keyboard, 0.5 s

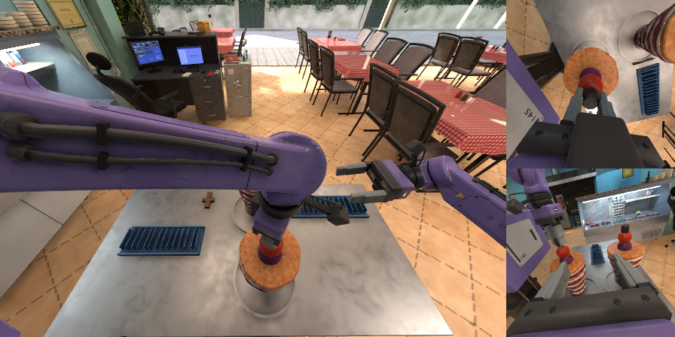R 245 336 283, -99 17 -1, -1 0 100, 80. L 43 354 157, 0 100 1, 49 0 87, 30. Base. Head 0 45. Camera 722, 0 70 71, 100 0 0

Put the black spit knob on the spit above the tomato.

L> f6 w1 x6
